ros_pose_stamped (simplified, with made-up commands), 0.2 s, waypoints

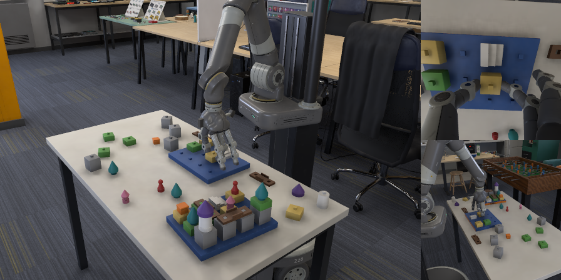R 403 234 57, 0 0 -100, -29 96 -1, 38, tips 0 -32 176, 30 95 176, 0 29 178, -30 95 176. Base. Camera 854 1399 684, -32 -85 -42, -94 35 0
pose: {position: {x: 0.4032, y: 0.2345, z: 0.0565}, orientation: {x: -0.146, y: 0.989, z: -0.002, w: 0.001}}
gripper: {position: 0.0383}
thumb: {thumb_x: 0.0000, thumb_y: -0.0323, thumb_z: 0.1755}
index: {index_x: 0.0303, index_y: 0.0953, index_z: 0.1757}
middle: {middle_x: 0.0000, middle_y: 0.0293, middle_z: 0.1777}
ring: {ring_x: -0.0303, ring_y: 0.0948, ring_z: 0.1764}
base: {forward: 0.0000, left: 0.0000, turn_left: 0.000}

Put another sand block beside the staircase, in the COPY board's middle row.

pose: {position: {x: 0.4032, y: 0.2346, z: 0.0544}, orientation: {x: -0.146, y: 0.989, z: -0.002, w: 0.001}}
gripper: {position: 0.0236}
thumb: {thumb_x: 0.0000, thumb_y: -0.0207, thumb_z: 0.1725}
index: {index_x: 0.0303, index_y: 0.0955, index_z: 0.1754}
middle: {middle_x: 0.0000, middle_y: 0.0124, middle_z: 0.1730}
ring: {ring_x: -0.0303, ring_y: 0.0950, ring_z: 0.1764}
base: {forward: 0.0002, left: 0.0000, turn_left: 0.000}
